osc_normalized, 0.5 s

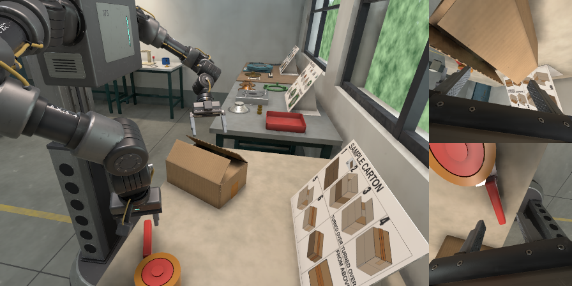R 330 -405 110, -10 29 -95, -94 -34 0, 61. L 449 2 200, 24 -67 -71, 94 33 0, 110. Base. Camera 571 -858 589, -11 89 -45, 99 13 2

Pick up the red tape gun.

[0.011, 0.029, -0.231, 0.002, -0.001, 0.010, -0.10, 0.000, 0.000, 0.000, 0.000, 0.000, 0.000, -1.00, 0.000, 0.000, 0.000]
